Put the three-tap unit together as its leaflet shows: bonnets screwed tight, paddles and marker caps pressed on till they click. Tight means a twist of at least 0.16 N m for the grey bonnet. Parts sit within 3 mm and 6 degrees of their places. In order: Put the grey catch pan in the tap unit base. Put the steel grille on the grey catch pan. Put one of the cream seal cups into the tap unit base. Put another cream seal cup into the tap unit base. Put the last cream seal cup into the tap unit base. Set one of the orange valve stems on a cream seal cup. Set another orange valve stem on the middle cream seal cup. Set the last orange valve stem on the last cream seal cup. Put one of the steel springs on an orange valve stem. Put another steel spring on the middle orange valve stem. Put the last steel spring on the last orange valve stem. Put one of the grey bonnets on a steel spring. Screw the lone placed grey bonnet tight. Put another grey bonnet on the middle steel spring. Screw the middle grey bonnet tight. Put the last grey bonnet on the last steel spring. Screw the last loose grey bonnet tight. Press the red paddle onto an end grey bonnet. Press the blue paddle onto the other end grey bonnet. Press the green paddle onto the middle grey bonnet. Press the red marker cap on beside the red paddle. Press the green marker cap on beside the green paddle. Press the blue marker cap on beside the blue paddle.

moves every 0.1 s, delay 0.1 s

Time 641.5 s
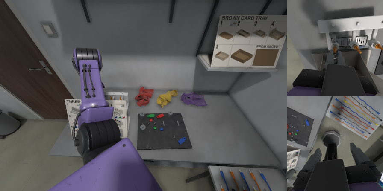C546 R593576246500600499559499419094e576516163 L412655401500600499595499468013e447549345 E553545

L500514500
L500513501501500500500
hold
L500504500
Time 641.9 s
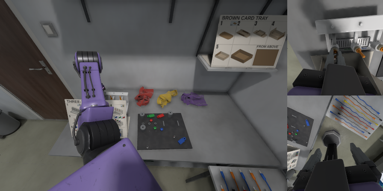C546 R593576246500600499559499419094e576516163 L412660401500600499595500468013e446552346 E553545

hold
hold
hold
L500500500500500500515
hold
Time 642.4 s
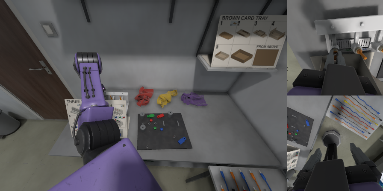C546 R593576246500600499559499419094e576516163 L412661401500600500595500468013e445553346 E553545

hold
hold
L500492500
L500479500
